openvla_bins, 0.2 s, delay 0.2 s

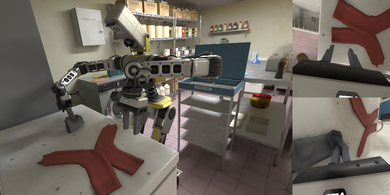R -411 115 813, 51 83 -23, 47 -49 -74, 8. L -55 112 528, -5 97 22, -73 -19 66, 45. Base. Camera 1266, -6 -94 -34

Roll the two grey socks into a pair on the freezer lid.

125 132 135 119 146 126 13 128 128 128 128 128 128 105 128 128 128
